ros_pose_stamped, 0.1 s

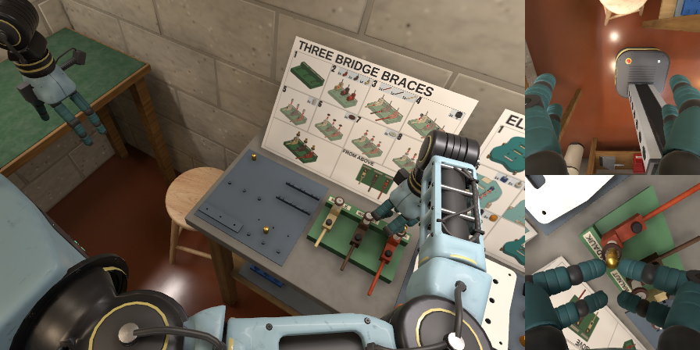R 524 -430 946, 0 0 -100, -85 52 0, 9, tips 19 -13 109, 19 13 109, -19 12 109, -19 -12 109. L 318 250 1047, 0 0 -100, 0 -100 0, 112, tips 19 66 131, 19 -66 131, -19 -66 131, -19 66 131. Base. Camera 93 -344 1553, 51 29 -81, 52 -86 2
right_pose: {position: {x: 0.5244, y: -0.4297, z: 0.9456}, orientation: {x: 0.488, y: -0.873, z: -0.001, w: 0.002}}
right_gripper: {position: 0.0094}
right_thumb: {thumb_x: 0.0186, thumb_y: -0.0128, thumb_z: 0.1091}
right_index: {index_x: 0.0186, index_y: 0.0127, index_z: 0.1092}
right_middle: {middle_x: -0.0186, middle_y: 0.0122, middle_z: 0.1090}
right_ring: {ring_x: -0.0186, ring_y: -0.0125, ring_z: 0.1093}
left_pose: {position: {x: 0.3182, y: 0.2495, z: 1.0472}, orientation: {x: 1.000, y: 0.000, z: -0.001, w: 0.000}}
left_gripper: {position: 0.1117}
left_thumb: {thumb_x: 0.0186, thumb_y: 0.0661, thumb_z: 0.1310}
left_index: {index_x: 0.0186, index_y: -0.0661, index_z: 0.1310}
left_middle: {middle_x: -0.0186, middle_y: -0.0661, middle_z: 0.1310}
left_ring: {ring_x: -0.0186, ring_y: 0.0661, ring_z: 0.1310}
base: {forward: 0.0000, left: 0.0000, turn_left: 0.000}

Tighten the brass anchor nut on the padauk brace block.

right_pose: {position: {x: 0.5173, y: -0.4266, z: 0.9457}, orientation: {x: 0.650, y: -0.760, z: -0.001, w: 0.002}}
right_gripper: {position: 0.0093}
right_thumb: {thumb_x: 0.0186, thumb_y: -0.0123, thumb_z: 0.1091}
right_index: {index_x: 0.0186, index_y: 0.0123, index_z: 0.1092}
right_middle: {middle_x: -0.0186, middle_y: 0.0124, middle_z: 0.1091}
right_ring: {ring_x: -0.0186, ring_y: -0.0127, ring_z: 0.1094}
left_pose: {position: {x: 0.3183, y: 0.2495, z: 1.0471}, orientation: {x: 1.000, y: 0.000, z: 0.000, w: 0.000}}
base: {forward: 0.0000, left: -0.0001, turn_left: 0.000}
